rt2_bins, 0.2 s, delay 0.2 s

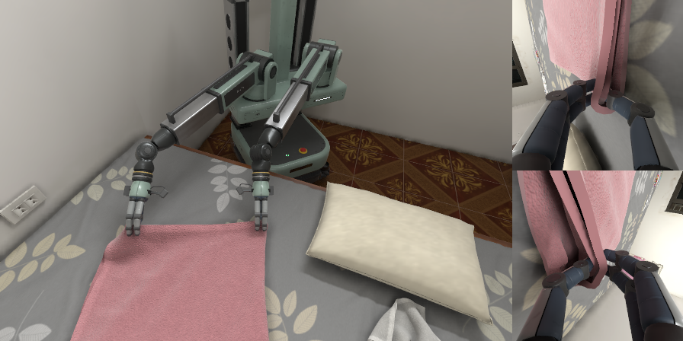R 561 -787 88, 78 -37 -50, 54 1 84, 4, tips 0 -10 147, 12 14 147, -12 8 149. L 665 -415 36, 74 -31 -60, -55 23 -80, 0, tips 0 11 146, 12 -6 147, -12 -7 147. Camera 1068 -612 775, -63 28 -73, 39 92 1

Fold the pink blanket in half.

0 128 128 128 128 128 128 255 128 129 127 128 127 127 128 127 127 128 128 128 128 128 128 255 128 128 128 128 128 128 128 128 128
